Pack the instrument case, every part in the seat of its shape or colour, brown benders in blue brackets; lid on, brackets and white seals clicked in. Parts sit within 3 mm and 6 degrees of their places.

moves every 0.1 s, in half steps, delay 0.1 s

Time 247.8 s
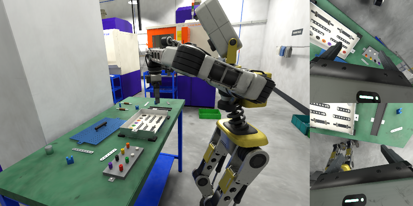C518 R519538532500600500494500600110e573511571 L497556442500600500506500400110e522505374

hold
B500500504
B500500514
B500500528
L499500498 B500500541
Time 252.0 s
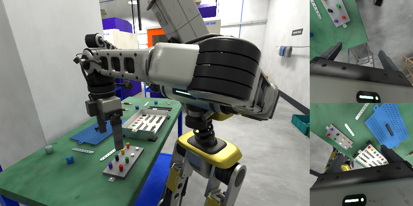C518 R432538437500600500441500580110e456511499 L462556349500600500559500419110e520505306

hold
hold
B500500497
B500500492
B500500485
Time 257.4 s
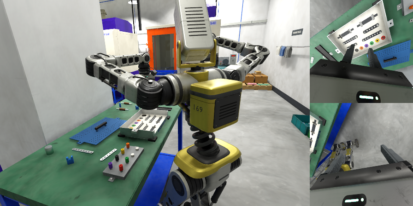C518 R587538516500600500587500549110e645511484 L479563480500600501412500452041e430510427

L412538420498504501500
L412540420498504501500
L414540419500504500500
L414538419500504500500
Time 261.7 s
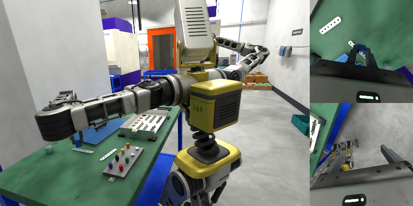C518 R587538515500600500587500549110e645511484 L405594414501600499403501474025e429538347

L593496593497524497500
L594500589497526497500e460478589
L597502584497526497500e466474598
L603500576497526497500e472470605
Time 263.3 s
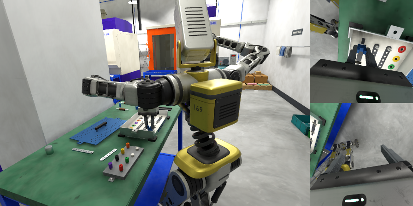C518 R587538515500600500587500549110e645511484 L485605457502599488406506534025e425532427

hold
L498504501
L498506501
L498506501
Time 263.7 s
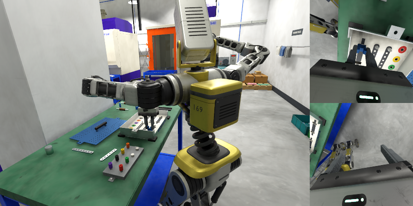C518 R587538515500600500587500549110e645511484 L485605457502599489406505534025e424533427

L498506501
L499504502
L499502502
L499504502507500502500
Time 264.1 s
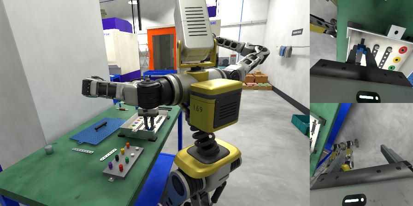C518 R587538515500600500587500549110e645511484 L485606457502599489406505534025e424533427

L499508498513500503500
L499510498515500502500
L501512498515500500500e498500492
L501514498
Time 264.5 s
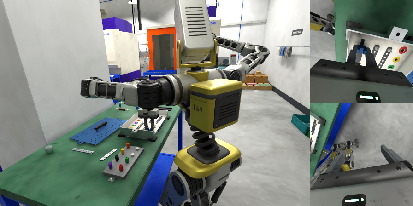C518 R587538515500600500587500549110e645511484 L485608457500600498406501535025e424534425

L500516500
L500512500500500500500
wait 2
L500504500
L500498500
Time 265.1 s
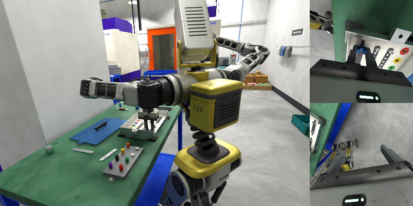C518 R587538515500600500587500549110e645511484 L485610457500600500406500535025e423534425

hold
hold
L500498500500500500514
L500498500500500500508
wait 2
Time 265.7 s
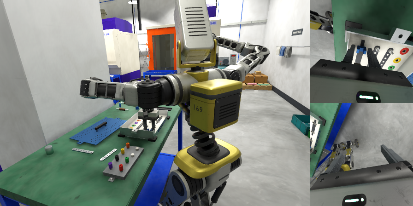C518 R587538515500600500587500549110e645511484 L485609457500600500406500535033e423534425

hold
hold
L498474501
L489446499500502500503
L455436495500504500500
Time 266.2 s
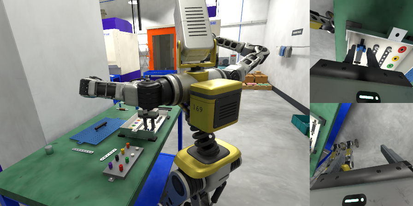C518 R587538516500600500587500549110e645511484 L484605457500600500406500535033e423533424

L420440494500506500495
L394460491500508500500
L382482486498508501500
L384496469498508501500e487508388
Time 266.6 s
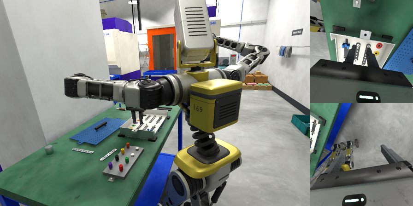C518 R587538515500600500587500549110e645511484 L465595455500600501408500539032e417527406

L393500448501510502500e497508381
L411500422501510502500
L430502401499510502500
L449506387499510502500
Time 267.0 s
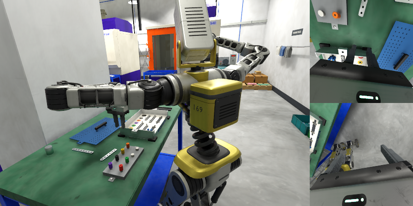C518 R587538515500600500587500549110e645511484 L444594442500600501411500546032e416530379

L465516383498510501500
L474538395498508501500
L479558414498506501500
L489562449498504501500
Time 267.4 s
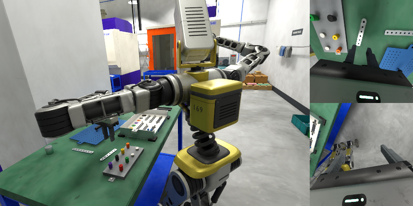C518 R587538515500600500587500549110e645511484 L436600418501600500414500551032e428538349

L494550479501504502500
L497528495
hold
hold
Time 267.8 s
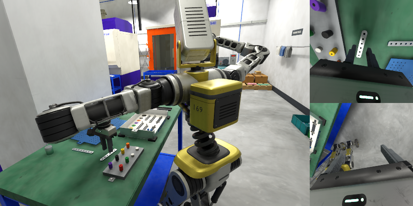C518 R587538515500600500587500549110e645511484 L435609414500600501415500553032e432539343

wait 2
L500514500
L500530500
L502532499
L502524499
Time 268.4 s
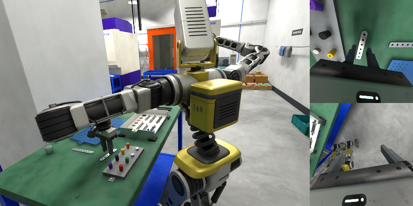C518 R587538515500600500587500549110e645511484 L435612414500600500415500553032e432538344

L500514500
hold
hold
L502500499498500501469
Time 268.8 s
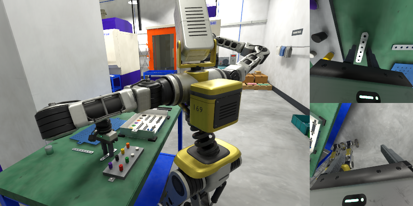C518 R587538515500600500587500549110e645511484 L435615414500600500415500553032e431538345

hold
L500500500
hold
hold
hold
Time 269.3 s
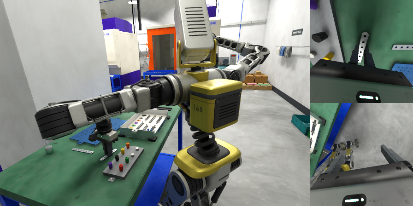C518 R587538515500600500587500549110e645511484 L435615414499600500415500553016e430538345

L501476502500510500500e508510492
L502452508500524500500
L504436522500544500500
L508432537499560498500
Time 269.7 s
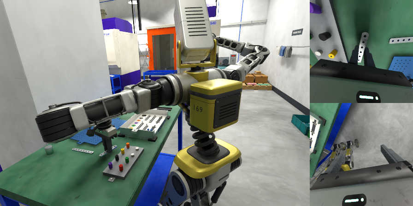C518 R587538515500600500587500549110e645511484 L435608415499600500423500564016e431539344

L510446553499568498500
L511464563500572500500
L513480565500572500500
L515490564500572500500
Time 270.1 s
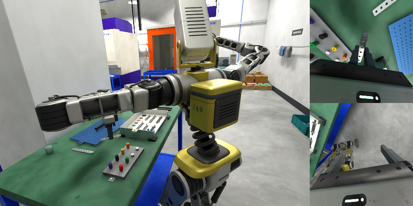C518 R587538515500600500587500549110e645511484 L438598427500600500466500594016e424536355

L515496562500572500500
L516500560502572499500e478482572
L520500559502572499500e484478571
L525500555500574500500e486482572
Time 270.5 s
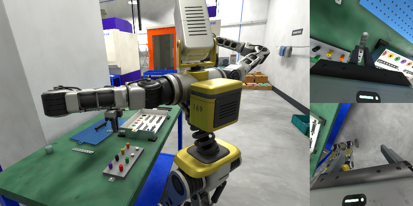C518 R587538516500600500587500549110e646511484 L441597441500600500521500598016e417533372

L528498552500574500500
L534500549502572499500
L539500545502572499500
L545500544500572500500
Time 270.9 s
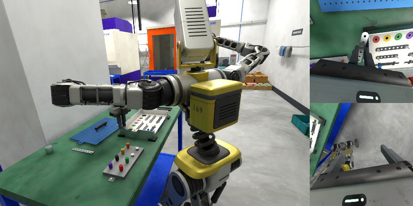C518 R587538515500600500587500549110e645511484 L448597452500600500570500572016e415530387

L550500540500572500500
L555500537502572499500e507490564
L561500534502572499500e512490567
L565504532500572500500e518492574
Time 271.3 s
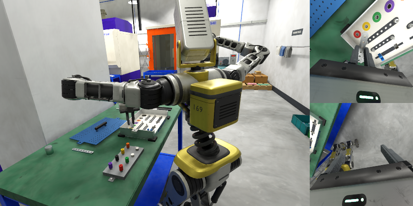C518 R587538516500600500587500549110e645511484 L460597461500600500597500524016e416528403

L571514533500570500500
L569522533500564500500
L547530523500546500500
L524534512501526498500
